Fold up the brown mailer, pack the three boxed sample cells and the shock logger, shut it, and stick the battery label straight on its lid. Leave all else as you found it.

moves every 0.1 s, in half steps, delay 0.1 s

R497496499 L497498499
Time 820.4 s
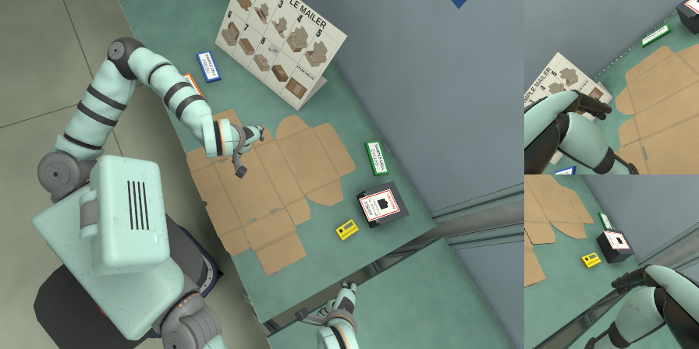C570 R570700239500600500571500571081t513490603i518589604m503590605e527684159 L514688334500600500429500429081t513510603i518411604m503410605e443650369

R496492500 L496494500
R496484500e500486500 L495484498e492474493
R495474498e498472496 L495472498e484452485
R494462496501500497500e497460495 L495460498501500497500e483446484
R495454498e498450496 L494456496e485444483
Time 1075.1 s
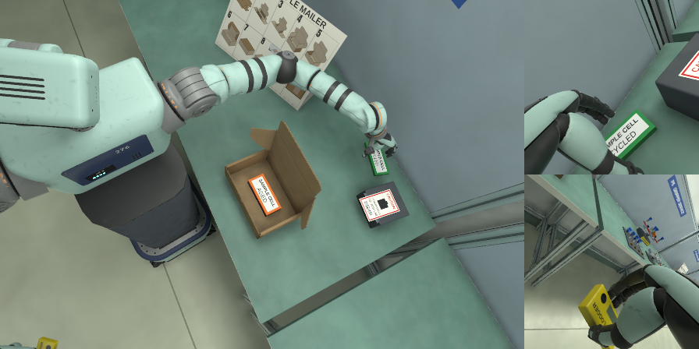C570 R402708211509599486597488480035t513516604i518563605m503563606e324704255 L625719347502599483401500489070t513502605i518420605m503420605e540683399

hold
hold
hold
hold
hold
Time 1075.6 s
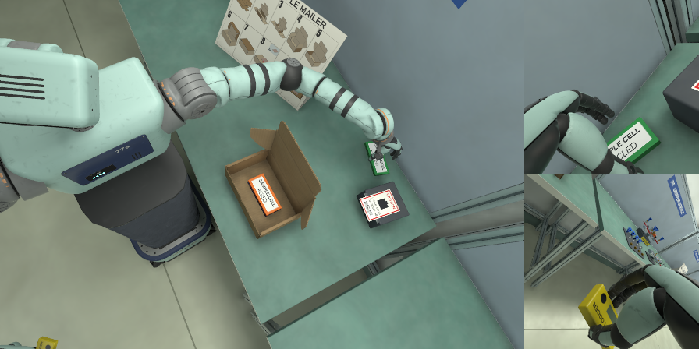C570 R402707211509599486597488480035t513516604i518563605m503563606e324704255 L629720346503598482401500484070t513502605i518420605m503420605e543683393

L515522508
L530544517
L529550515
L520550510
L510546506502500499500
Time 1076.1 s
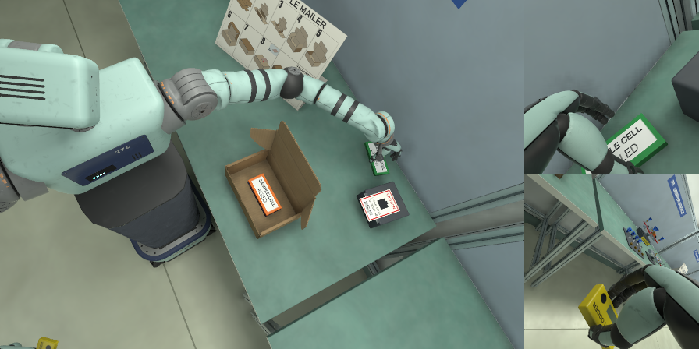C570 R402708211509599486597488480035t513516604i518563605m503563606e324704255 L635731348502598482401499484070t513502605i518420605m503420605e544688387

L502540504
L498522501
L498504501
hold
hold
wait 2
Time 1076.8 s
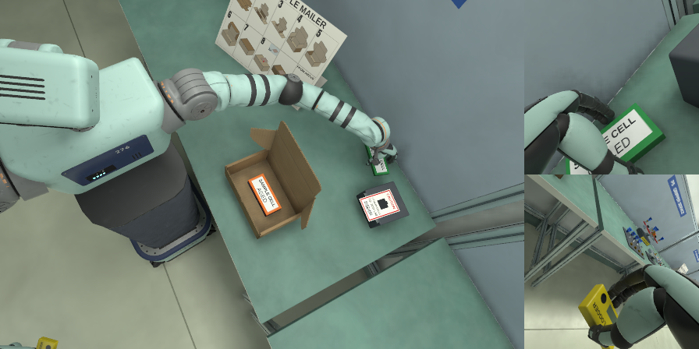C570 R402708211509599486597488480035t513516604i518563605m503563606e324704255 L635737349503599483401500484070t513502605i518420605m503420605e544691385

L499494503
hold
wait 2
L498502501t500496500i500505500m500505500
L498508501
L498508501t500496500i500504500m500505500
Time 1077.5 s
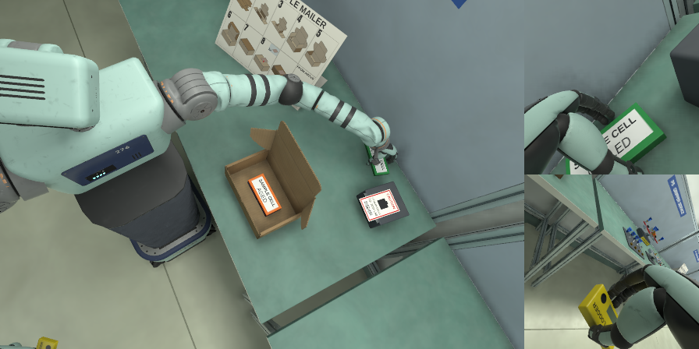C570 R402708211509599486597488480035t513516604i518563605m503563606e324704255 L635738349503599483401500484065t513500605i518422605m503422605e544691385

Lt500496500i500504500m500505500
L496498502t500496500i500505500m500505500
Lt500496500m500505500
Lt500497500i500505500m500505500
L498498501t500501500i500501500m500501500
Lt500493500i500504500m500502500
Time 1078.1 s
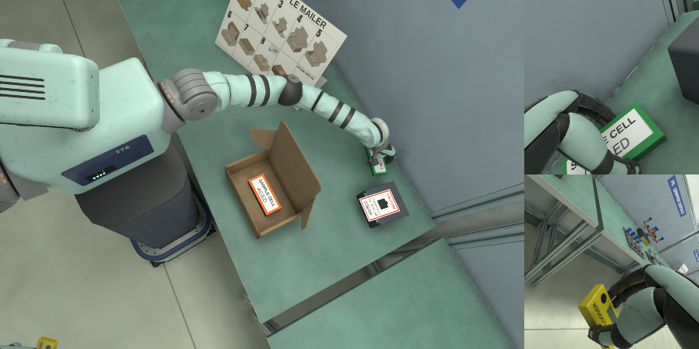C570 R402708211509599486597488480035t513516604i518563605m503563606e324704255 L635739349503599483401500484053t513494605i518429605m504429605e544692385

Lt501484499i500509499m500504499
Lt501478498i499513499m500506499
Lm500507499
L498498501t501478497i499514498m500509499
hold
L496494500
L489472496
L480446494
L467430491
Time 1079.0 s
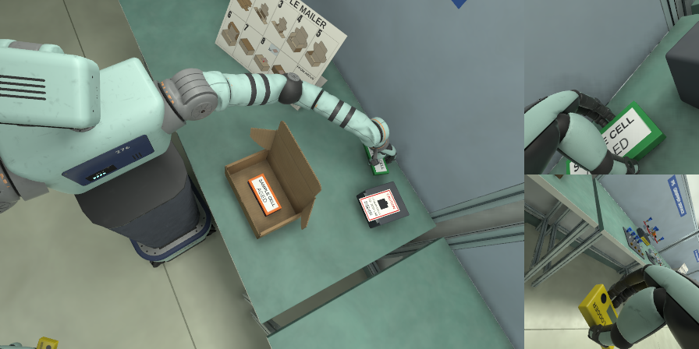C570 R402708211509599486597488480035t513516604i518563605m503563606e324704255 L633733348503599483401500483051t513493605i517430605m503430605e543690388

L456426492
L446432499499508498500
L436440506501520497500
L431452517503528496500
L427462528502534495500
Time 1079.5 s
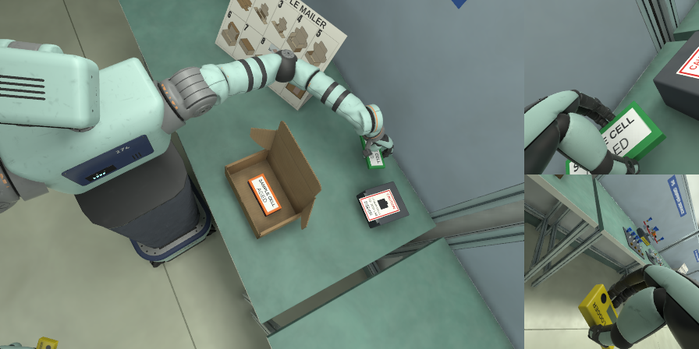C570 R402708211509599486597488480035t513516604i518563605m503563606e324704255 L618718348504599484400503496051t513493605i517430605m503430605e537682403

L427468532502536495500
L425470533502538495500
L423472534502538495500
L424472536504536494500
L424472536504536494500
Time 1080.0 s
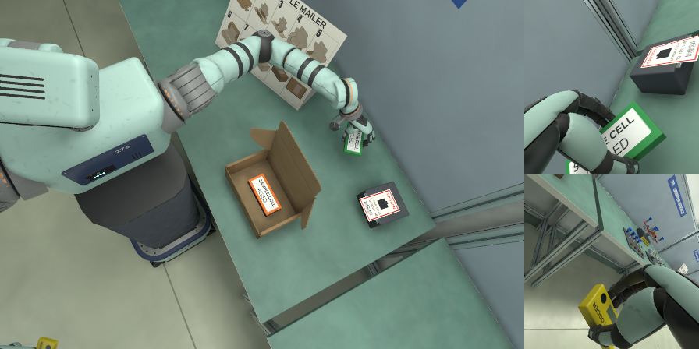C570 R402708211509599486597488480035t513516604i518563605m503563606e324704255 L600711356505599484404509527051t513493605i517430605m503430605e523684417

L424472536504536494500
L425472538505538496500
L425472538503538496500e440512528
L426472535502536495500e439514525
L426472535502536495500e439504525
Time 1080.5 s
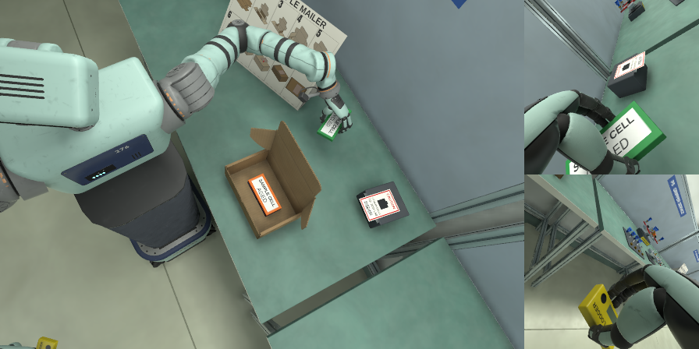C570 R402708211509599486597488480035t513516604i518563605m503563606e324704255 L578704366507599486421514560051t513493605i517430605m503430605e502688429

L424472536504538494500
L424472536504538494500
L426474535502536495500
L426474535502536495500
L426472535502538495500e453510504
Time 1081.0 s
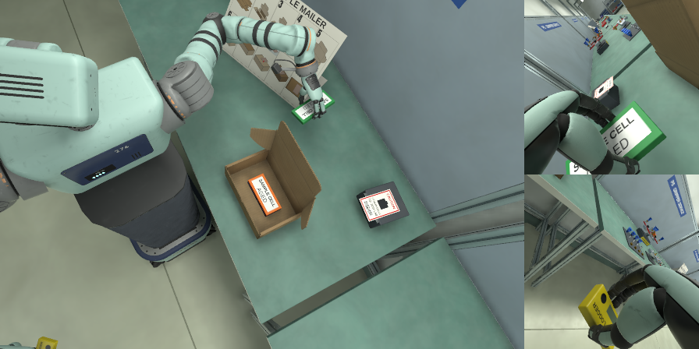C570 R402708211509599486597488480035t513516604i518563605m503563606e324704255 L557697375509599486447517583051t513493605i517430605m503430605e485688433

L431474532502536495500e462512500
L458484520501522497500e476506500
L486492507
Rt501521495m501492498 L499496503501502502500
hold
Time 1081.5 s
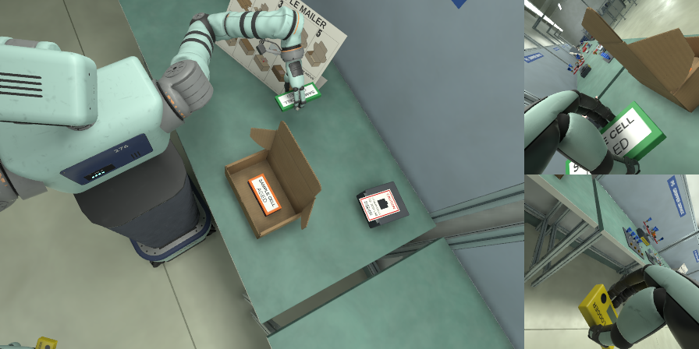C570 R402708211510599486597488480035t513516604i518563605m503563606e324704255 L547694380510598486462517591051t513493605i517430605m503430605e479690433

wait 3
L500498500
hold
L500498500
hold
Lt500478497i501513499
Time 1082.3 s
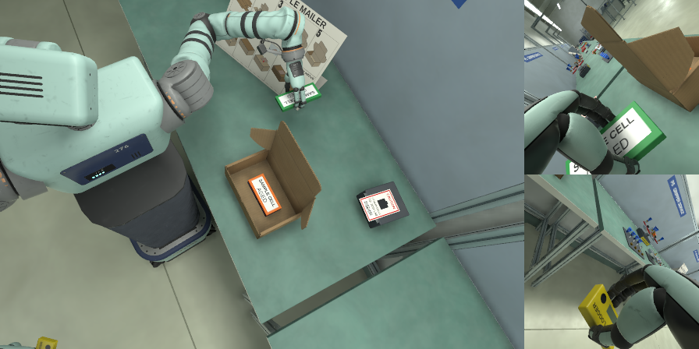C570 R402708211509599486597488480035t512516604i518563605m504563606e324704255 L548694380509599486462517591051t513493605i517430605m503430605e480690433

B500500502
B501498506
B502495513
B504493521
B505491528
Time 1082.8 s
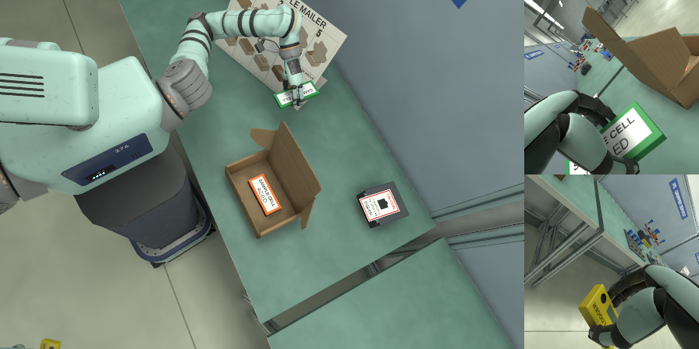C570 R406707209510599486598488484035t512516604i518563605m504563606e326704250 L545694383510599486459517590051t512493605i518430605m504429605e475690434

B506489534
B507487540
B509485547
B510483553
B511481558
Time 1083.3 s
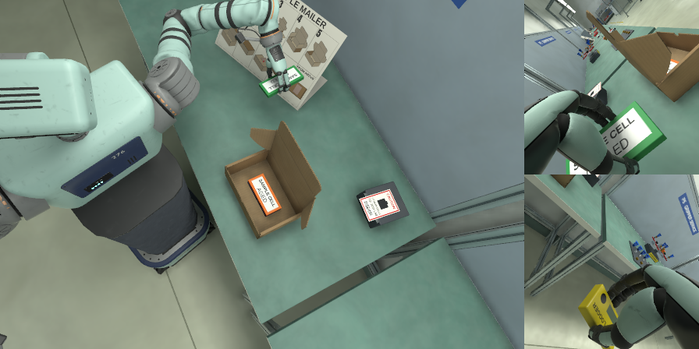C570 R423707201512599488599488500035t512516604i518563605m504563606e338704228 L532694395512599488445517582051t512493605i518430605m504429605e454690434

B512479563
B513478567
B513477571
B514476575
Lt502478497 B515475578
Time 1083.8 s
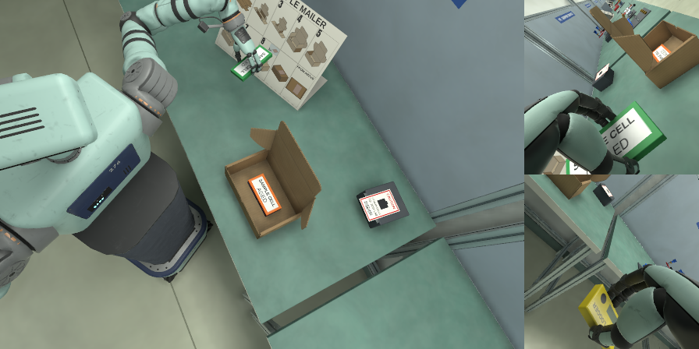C570 R453707193515599492596488526035t512516604i518563605m504563606e364704197 L507694409515599491425517564051t512493605i518430605m504429605e422690426

B516475580
Rt503521495i499488498 B516474582
B516474583
B516474583
B516473583
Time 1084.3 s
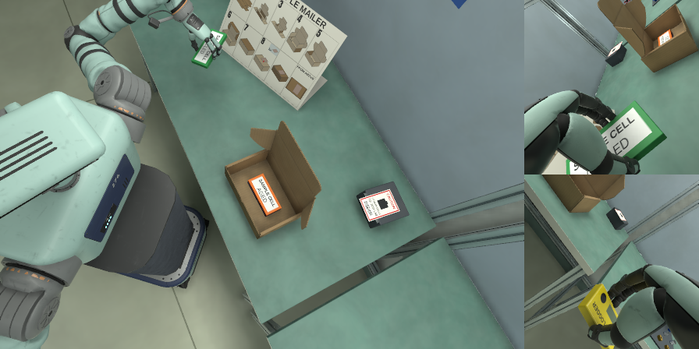C570 R490708194517599497583488554035t514516604i517563606m504563606e404704171 L474694416517599496409517538051t513493605i518430605m504429605e389690407

B516474582
B515475580
B515475578
B515475576
B514477572
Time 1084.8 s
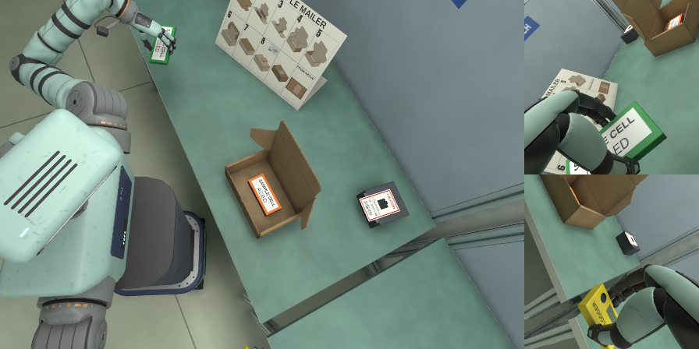C570 R524708207517599502563488577035t514516604i517563606m504563606e449704158 L442694414517599502402517509051t513493605i518430605m504429605e363690378

B513478568
B512479564
B511481560
Rt500521494i500487497m499492497 B510483555
B509484549
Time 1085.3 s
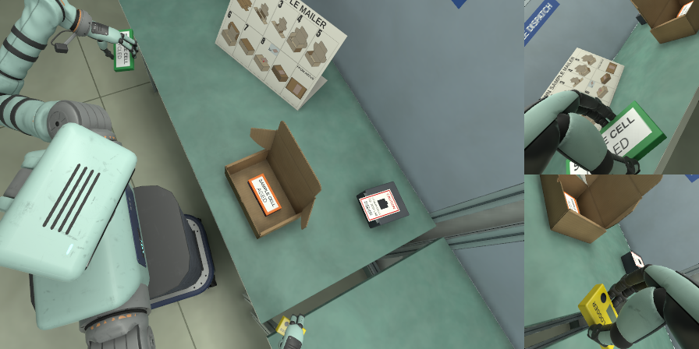C570 R547708223516599506542488590035t514516604i517563606m504563606e486704158 L418694405516599506403517485051t513493605i518430605m504429605e350690352

B508486542
B507488536
B505490529
B504493523
B503495516
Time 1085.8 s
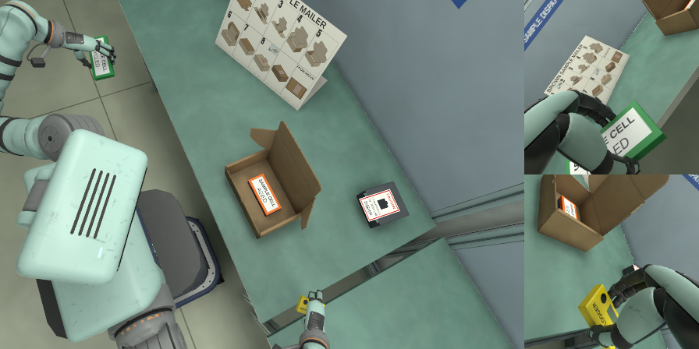C570 R557708234515599508531488594034t513516604i517563605m503563605e503704161 L407694398515599508405516473051t513493605i518430605m504429605e346690338

B501497509
hold
hold
hold
hold
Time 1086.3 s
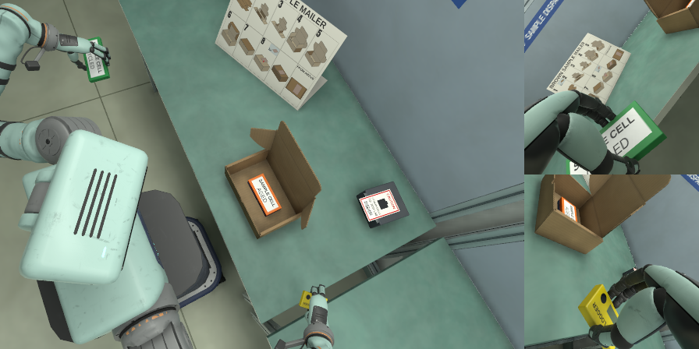C570 R559708236515599508529488595034t513516604i517563605m503563605e508704163 L404694397515599508406517471051t513493605i518430605m504429605e345690334

hold
Lt502479497i499514498
hold
R500498500e495500503 L500498500e500500500
R500500500e491498504 Le501498497
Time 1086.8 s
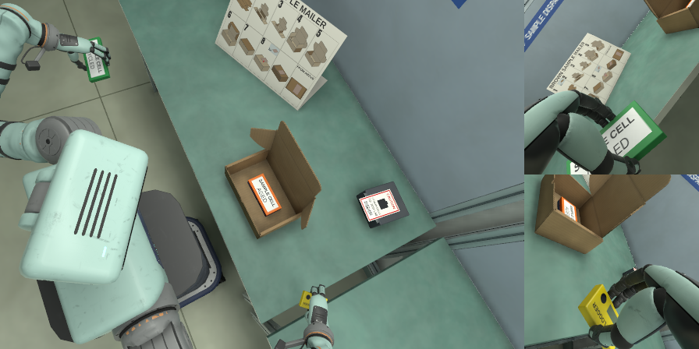C570 R559708236515599508529488595034t513516604i517563605m503563605e507704163 L404694397515599508406517471051t514493605i518430605m503430605e345690334

Re487496506 Le501496497
Re486494509 Le503498496
Re485492510 L499498498e504496494
Re483492510 Le504494494
Re479490512 Le506494493
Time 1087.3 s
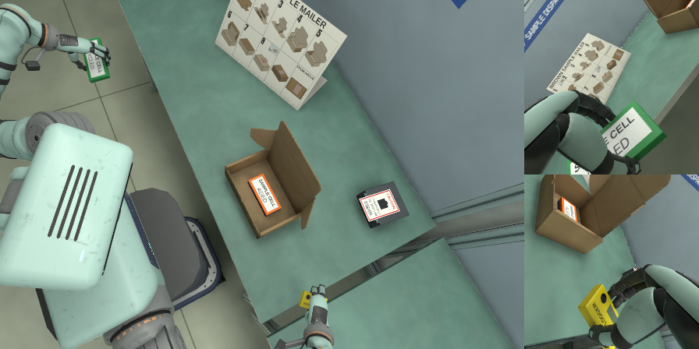C570 R559708236515599508529488595034t513516604i517563605m503563605e504702165 L404694397515599508406517471051t514493605i518431605m503430605e345689333

Re478488515 L500498500e507492492
Re476486516 Le509492491
Re476486516 Le511492490
Re476484516 Le511490490
Re478482515 Lt500478497i499513499e513490490
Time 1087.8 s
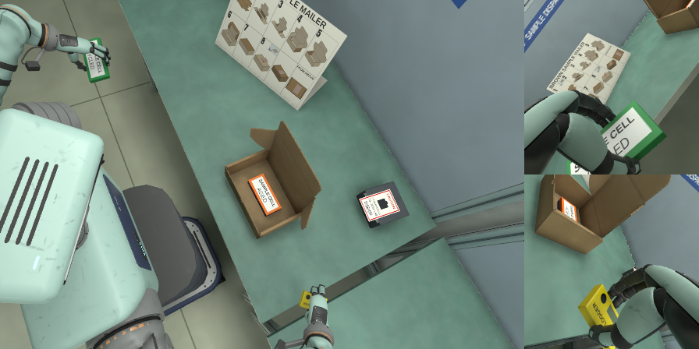C570 R558708236515599508529488595034t512516604i517563605m503563605e498699168 L404694397515599508406517471051t514493605i518431605m503430605e348687331

Re478482515 Le513488490
Re479480517 L500496500e515488489
Re479478517 Le516486488
R500496500e481480516 Le516486488
Re484482512 Le513488490
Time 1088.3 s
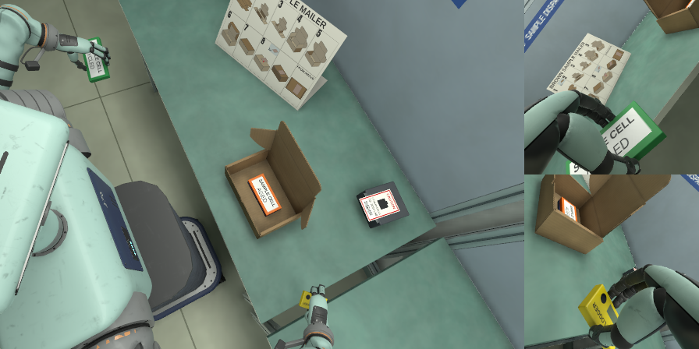C570 R558708236515599508529488595034t512516604i517563605m503563605e492694172 L404694397515599508406517471051t513493605i517430605m503430605e352684328

Re489484510 Le512490492
Re490488507 L502494499e508492494
R502496499 Le506494495
hold
hold
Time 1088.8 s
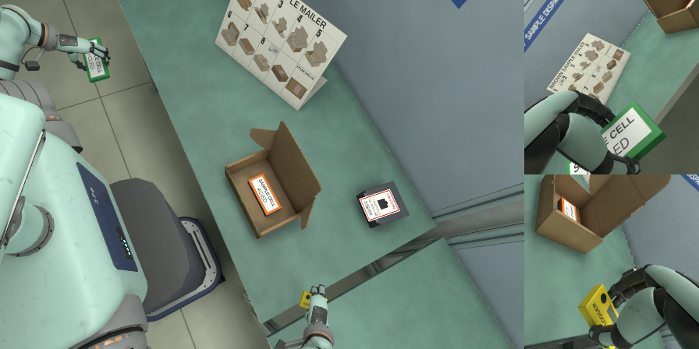C570 R558708236515599508529488595034t512516604i517563605m503563605e489689175 L404694397515599508406517471051t513493605i517430605m503430605e355681325

Lt499478497
hold
hold
L543504488501510502500
L588510476503518501500
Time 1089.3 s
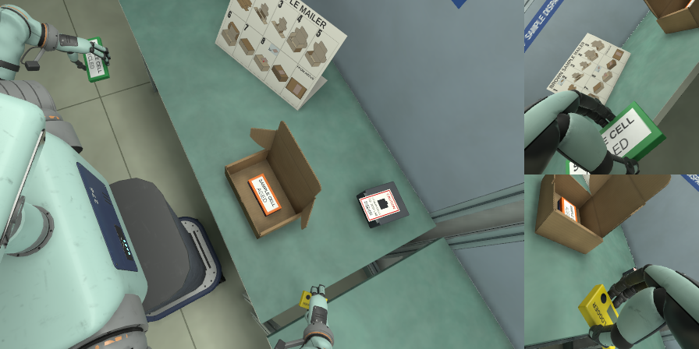C570 R558708236515599508529488595034t512516604i517563605m503563605e489690175 L405694397515599508405516472051t512493604i517430605m503430605e355681326

L604512473504522500500e540530523
L604512473504522500500e546530527
L604512471503522501500e546528531
L602512472504522503500e549528534
L602512472503522501500e554528534
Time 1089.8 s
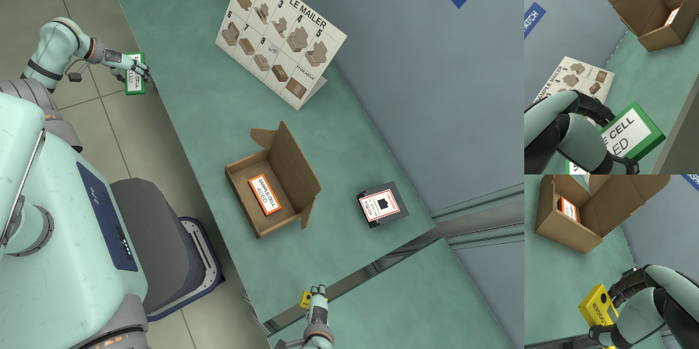C570 R559708236515599508529488595034t512516604i517563605m503563605e489689175 L436700389514599508401515495051t512493604i517430605m503430606e368690334

L602512472504522500500e558526534
L601512470504522500500e563524534
L600512473503522501500e568522532
L600512473503522501500e574520529
L601512470503522501500e576516526
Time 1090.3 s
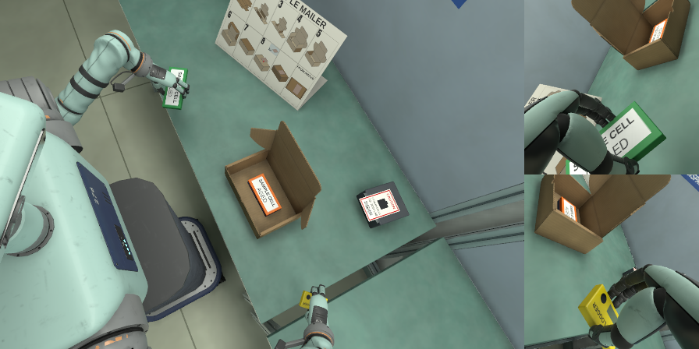C570 R559708236515599508529488595034t512516604i517563605m503563605e489689175 L465704382515599508402513516051t512493604i517430605m503430606e386697344

L597512467504522500500e576514521
L590510462503520501500e573512510
L576508446496502502500e562516486
L562502431492482502500e552520460
L549500417488472503500
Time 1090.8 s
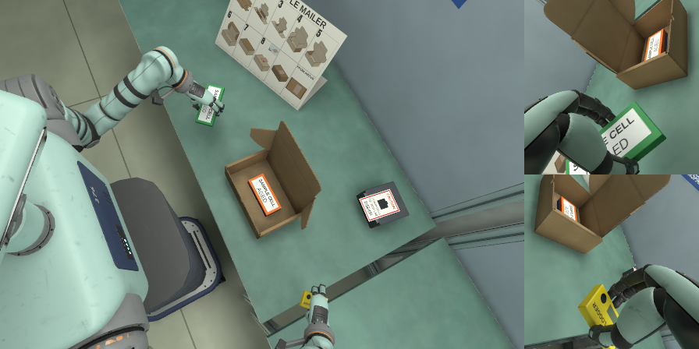C570 R559708236515599508529488595034t512516604i517563605m503563605e489689175 L487708371513599506403511524051t512493604i517430605m503430606e402700346

L540498408486468504500e520514457
L537496405486466504500e508506479
L536498408486466502500e511502490
L541500410486466502500t502478498m500508498e522502496
L548500413486468504500e539500499
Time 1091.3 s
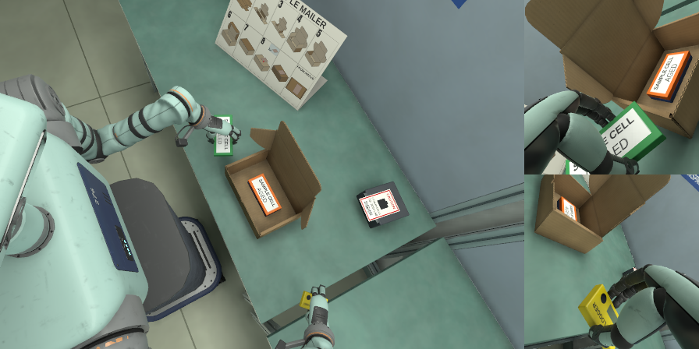C570 R559708236515599508529488595034t512516604i517563605m503563605e489689175 L500708343509600496401508488051t512493604i517430605m503430605e410703337

L556502418488474503500e554496507
L565504423489478501500e568492512
L570504427490480502500e578488514
L573504430490480502500e586480513
L573508434490480502500e587474510
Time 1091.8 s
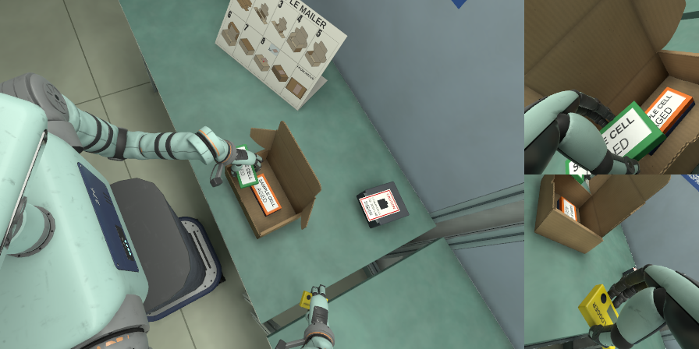C570 R559708236515599508529488595034t512516604i517563605m503563605e489689175 L519711322507599489406503465051t512493605i517430605m503430605e430700339

L568516439492480502500e582472510
L554532455494486501500e562472519
L539548470496492500500e545472530
Rt500521495 L522560490e524478533
L508564503e507490523
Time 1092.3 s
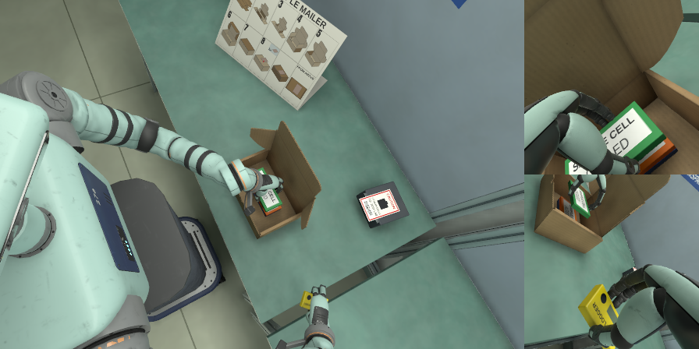C570 R559708236515599508529488595034t512516604i517563605m503563605e489689175 L533720310507599486411500455051t513493605i517430605m503430605e445694343

L501556506497500499500e497498512
L500542504
L499522503
hold
hold
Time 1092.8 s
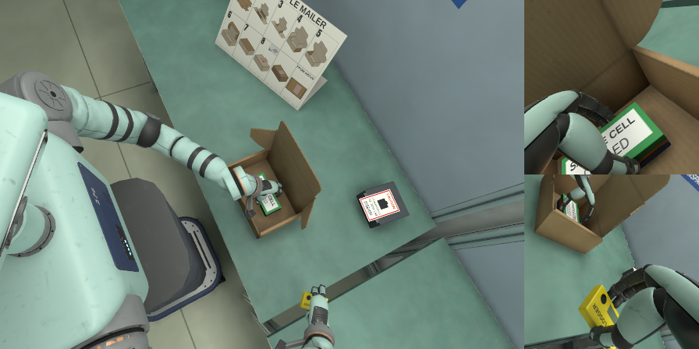C570 R559708236515599508529488595035t511516604i517563605m503563605e489689175 L534731311508599485411500455051t513493605i517430605m503430605e445693346

hold
L498496501
hold
Rt503521495m501492499
hold
hold
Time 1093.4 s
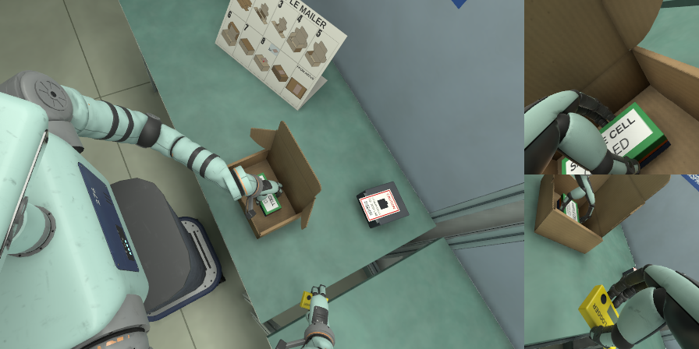C570 R559708236515599508529488595035t511516604i517563605m504563605e489689175 L534731311508599485411500455051t513493605i517430605m503430605e445693346

Lt500478497i500514499
L498496501
hold
L496498502t500485498i500510499m500506499
L496500502t500496500i500503500m500502500
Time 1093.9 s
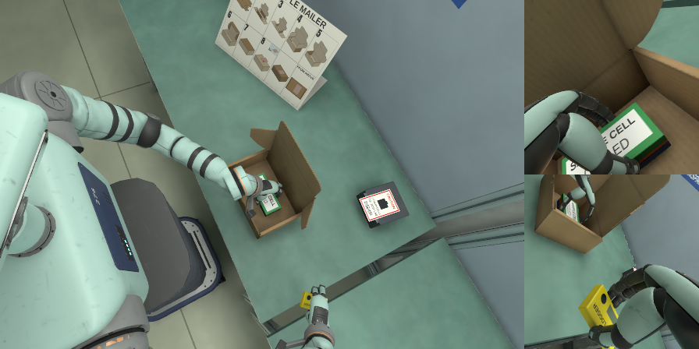C570 R559708236515599508529488595035t512516604i518563605m504563606e489689175 L534731311508599485411500455051t512493605i517430606m503430605e445693346

L496504502t500501500i500499500m500499500
Lt500501500i500498500m500498500
Lt500501500i500498500m500498500
Lt500502500i500498500m500498500
L496498502t500506500i500493500m500493500
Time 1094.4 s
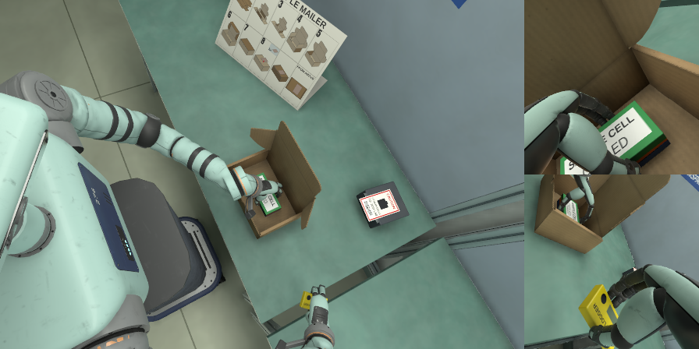C570 R559708236515599508529488595035t512516604i518563605m504563606e489689175 L534732311508599485411500455056t512496605i517427606m503427605e445693346

Lt500509500i500490500m500488500
Lt500506500m500491500
Lm500496500
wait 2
Rt503521495
L498496501
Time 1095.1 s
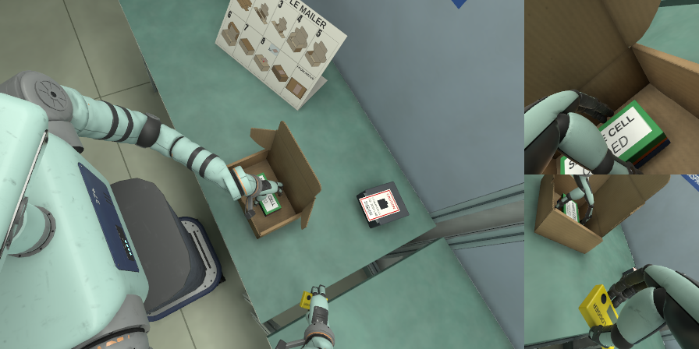C570 R559708236515599508529488595035t512516604i518563605m504563606e489689175 L534732311508599485411500455074t512504605i517417606m503417605e445693346

hold
L498494501
L496488500
L496464500
L494438501e506496504
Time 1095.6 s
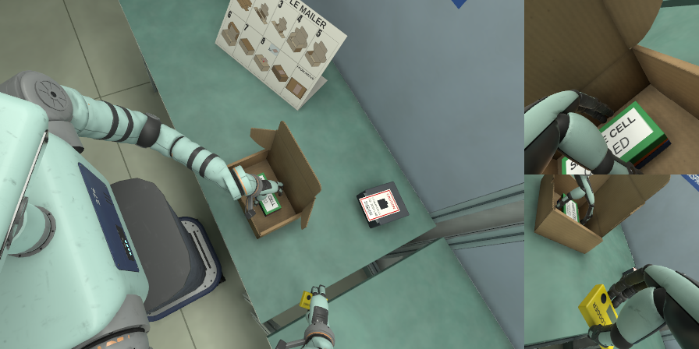C570 R559708236515599508529488595035t513516604i518563605m504563606e489689175 L534731311508599485411500455074t512504605i517417606m503417605e445693346

L486424502e508492512
R492498511499504498500 L476424511e499494516
R470498545495514498500 L461438530502506499500
R451498579492526497500e481532544 L446456545506514499500
R442498594491530495500e478542566 L433474560508516498500
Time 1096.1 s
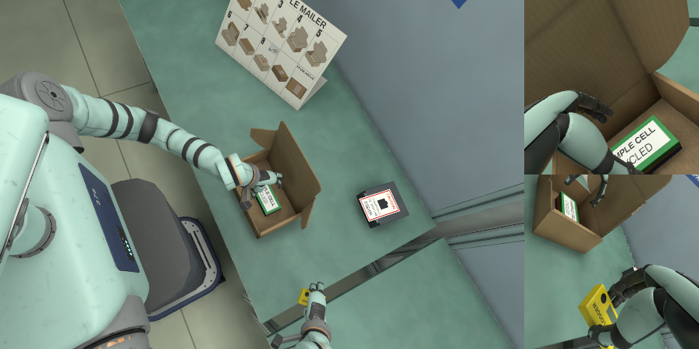C570 R557708240515599506533489594035t513516604i518563605m504563606e488691177 L529714314508599485410501456074t512504605i517417606m503417605e444692350

R441496594489532496500e477542582 L428484572506518499500
R441496594489532496500e476540593 L425488575506518499500
R444498593491532495500e471534602 L426488573508518498500
R446498592491532495500e483524594 L428490572508518498500
R449498593491530495500e509510580 L435490573508520498500
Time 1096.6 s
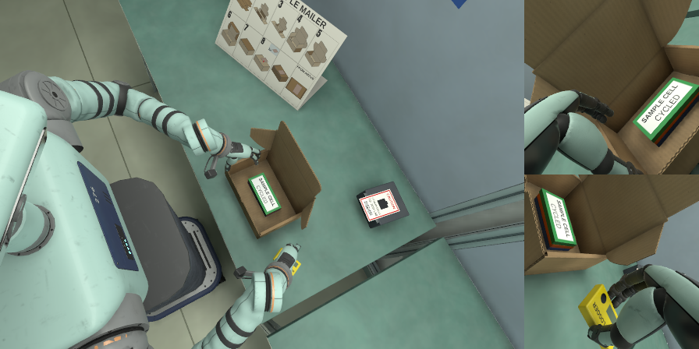C570 R539709268519598490562496578035t513516604i518563605m504563606e480703205 L508709334508599491404506474074t512504605i517417606m503417605e418685372

R459500595491528495500e531500576 L445492575510524498500
R471502598492526497500e541492582 L452494576512528497500
R483504599495524498500e546484587 L460496579512532497500
R491506602495522498500e535480596 L466498578512534497500
R491508604495522498500e526474601 L466498578514534496500
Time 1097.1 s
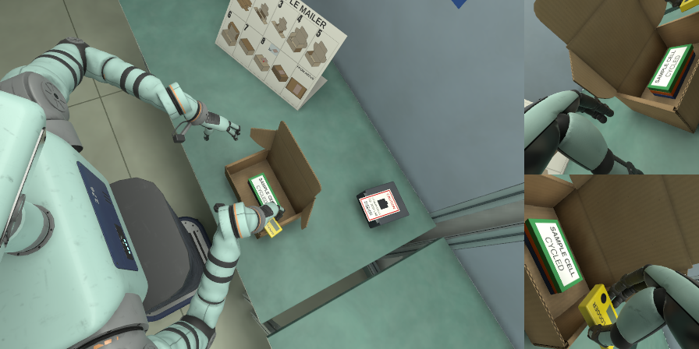C570 R530710294518596477580499560035t513516604i518563605m504563606e489700229 L494708355510599499401510500074t512504605i517417606m503417605e397664387

R491512597495522498500e531464594 L465498576514532496500
R496524580496518497500e540462570 L467498575514532496500
R501540559497512499500e542464547 L470496567512530497500
R505554535501506502500e544472519 L483494539507518497500
R509558514e538482500
